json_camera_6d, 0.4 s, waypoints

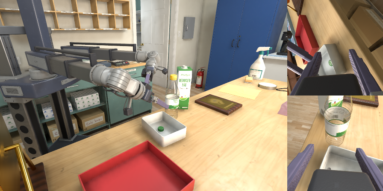R 61 33 656, 58 34 74, 70 27 -66, 80. L 3 -16 774, -24 86 -46, -1 47 88, 52. Camera 398, -2 -92 -39
{"right": {"position": [0.061, 0.033, 0.656], "rotation": [0.423, -0.902, 0.083, 0.700, 0.267, -0.663], "gripper": 0.080}, "left": {"position": [0.003, -0.016, 0.774], "rotation": [-0.971, -0.218, 0.100, -0.014, 0.470, 0.883], "gripper": 0.052}}

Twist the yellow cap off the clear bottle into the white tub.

{"right": {"position": [0.141, 0.002, 0.728], "rotation": [0.421, -0.904, 0.080, 0.700, 0.267, -0.662], "gripper": 0.080}, "left": {"position": [0.004, -0.015, 0.774], "rotation": [-0.971, -0.218, 0.099, -0.015, 0.470, 0.883], "gripper": 0.052}}
